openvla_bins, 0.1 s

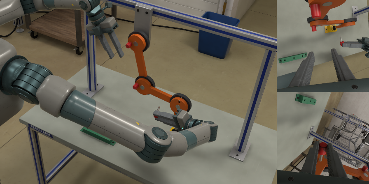R 84 105 1609, -74 -20 64, -33 -71 -62, 21. L -96 -163 1574, 39 78 49, 80 -3 -59, 44. Camera 1299, 4 -79 -61

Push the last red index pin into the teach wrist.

140 125 125 122 131 141 1 128 128 128 128 128 128 87
